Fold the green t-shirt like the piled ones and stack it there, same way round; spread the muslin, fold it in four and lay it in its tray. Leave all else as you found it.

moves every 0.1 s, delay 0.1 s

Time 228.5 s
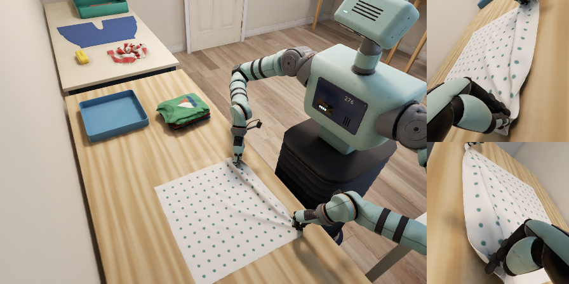C544 R529704438506600504478505403000t504547598i515522595m502551609e534657533 L576704365506600504598494482000t513464604i519456606m504464602e651637314

L501499501
hold
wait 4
R500499500
hold
hold
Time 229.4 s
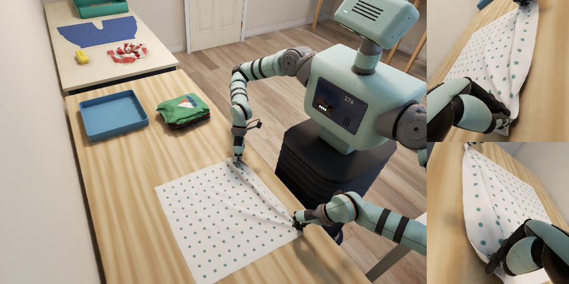C544 R529704438506600504478506403000t504547598i515522595m502551609e534657533 L576704365506600504598495482000t513463604i519456606m504464602e652637314

hold
R502499502 L502499500
R503499504500500499500 L503499500
R504499506 L505500500500501499500
R505499508500500499500e505499506 L507500500500502499500
R505499509 L507500499500502499500
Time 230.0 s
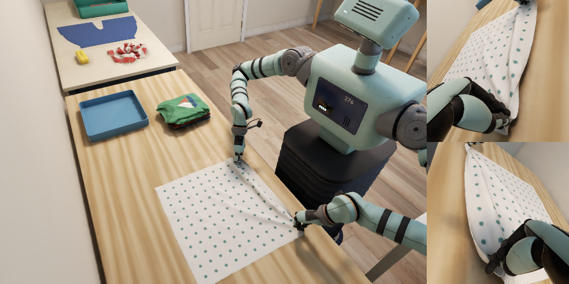C544 R530705441507600504478506403000t504547598i515522595m502551609e535656535 L578705365507600505598494480000t513463604i519456606m504464602e653636314

R504499509501500499500 L507500499501502499500
R503499507 L506500500
R503499504500500499500 L504500500500501499500
R502499502t513525482
L502499500
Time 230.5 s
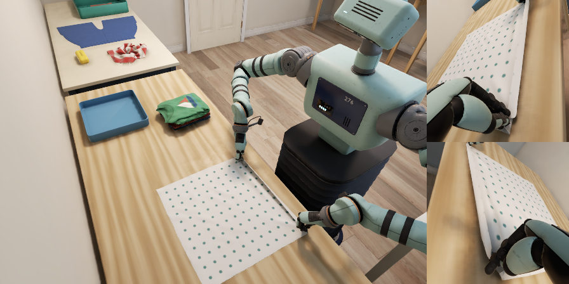C544 R532705444509599505479507403000t504548598i515522595m502552609e536655538 L580705365509599505597493478000t513463604i519456606m504464602e654635314

R500499501
L501499500
Rt513524483 Lt506462474i495530481m501508495
R501498501t511513492i501504502m502483490 L501498500t504473484i496520489m500500498
R501498502t507489503i503525510m501500496 L502498500t501499498i498498499m500489502
R501498502t504471506i504538510m501509496 L502497500t500518500i499485499m499474504
R501497502t503466507i502531508m500509496 L502497500t499523501i499482499m499476504
Rt506468505i501524503m500510498 L502497500t499523501i499484499m500479502
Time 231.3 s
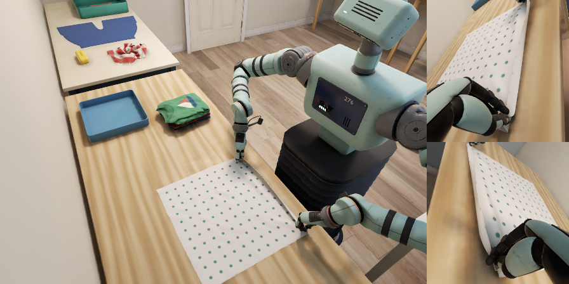C544 R532704444509599505479507403006t509534602i518548604m503557606e536654538 L581705364509599505597492478010t513470604i518448606m503448605e654634314

R500497501t504487501i499510500m500504499 L502498500t500510501i499493500m500493500
R500497501t503498500i499504500m500501500 L502498500t500502500
R501497502 L502497500i500501500m500501500
Rt500502500 Lm500501500
R501498502m500499500 L501497500
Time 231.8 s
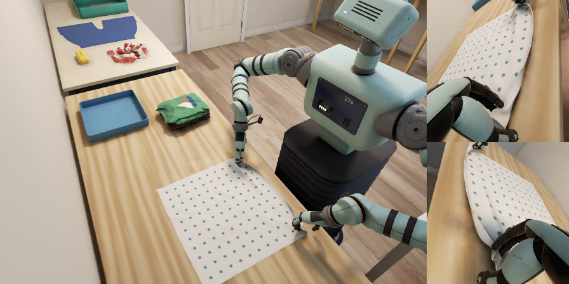C544 R532704445509599505479507403035t513515604i518562605m503563605e536653539 L581704364509599505597492478035t513484604i517437605m503437605e655633314

hold
R501497501 L502498500
R501497502 L502498499
R500497502 L502497499
R500495501 L501495500
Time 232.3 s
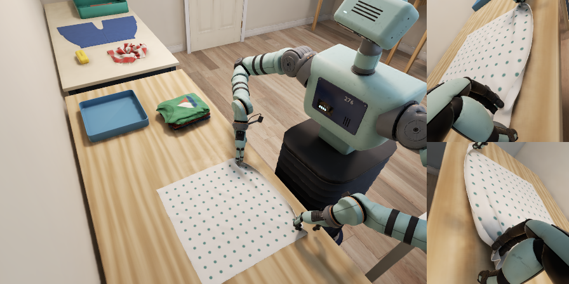C544 R532703446509599505479507403034t513516604i518562605m503563605e536652539 L582704364509599505597492478034t513484604i518437605m503437605e656632314

R500492500 L500492500
R499488500m500499501 L499487499
R496483499m500499500 L498482498
R492480498 L495479495
R489479498 L493479493
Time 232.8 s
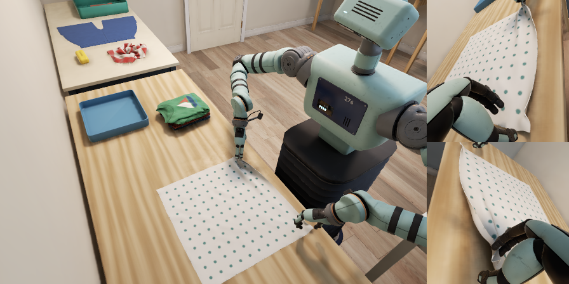C544 R530697445509599505479507403034t513516604i517562606m503562605e532647539 L581697363509599505597492478034t513484604i518437605m503437605e655627313

R486480497 L491480490
R485482497 L489481489
R487486498m500501500 L491485492
R492490498 L495490494
R496495499 L498494497
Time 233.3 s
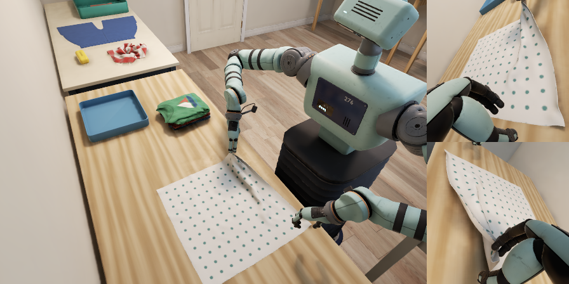C544 R523688443509599505479507403034t513516604i517562606m503562605e527641537 L576688357509599505597492478034t513484604i518437605m503437605e654620312

hold
Rm500499500
hold
hold
hold
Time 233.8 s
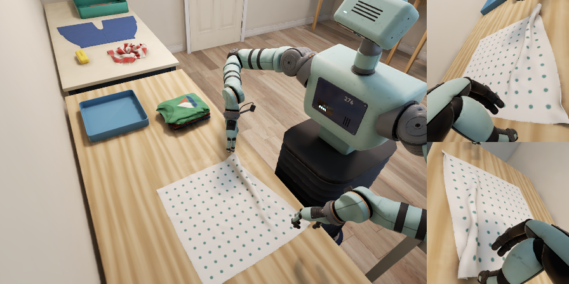C544 R522688443509599505479507403034t513516604i517562606m503562605e527641537 L575687357509599505597492478034t513484604i518437605m503437605e654620312

hold
R501498501
hold
hold
R502499500500499500500 L498498499500499501500
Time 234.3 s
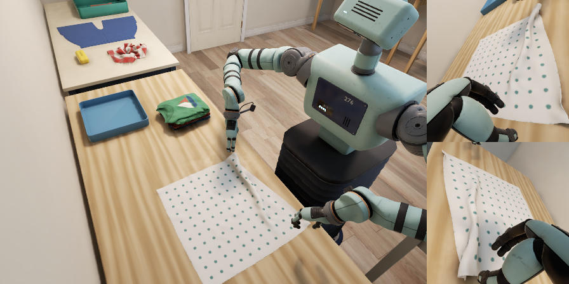C544 R522688443509599505479507403034t513516604i517562606m503562605e527641537 L575687357509599505597492478034t513484604i518437605m503437605e654620312

R504499500500499499500 L494497497500497501500
R507499499501498498500 L487496493499495501500
R509500499501497498500 L480494489498493502500
R511500498501497497500 L472493485498490503500e482503499
R514501497501496496500 L465493483498488503500
